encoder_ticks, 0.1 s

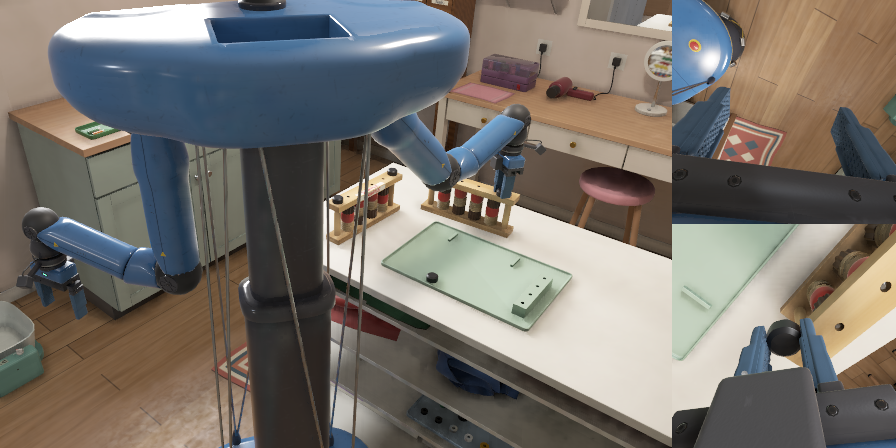R joints 62 38 69 0 -108 -153, 345 -718 960, 0 0 -100, 100 1 0, 30. L joints 62 -9 118 0 -109 -102, 220 472 864, 0 0 -100, 64 77 0, 94. Torso joints 721. Base. Camera -1007 152 1768, 82 -23 -52, -26 -97 2
2757,2485,2834,2050,823,311,30,2748,1944,3388,2050,812,892,94,721,0,0,2048

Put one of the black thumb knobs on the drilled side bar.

2750,2518,2775,2046,853,260,0,2748,1944,3387,2050,812,892,94,721,0,0,2048
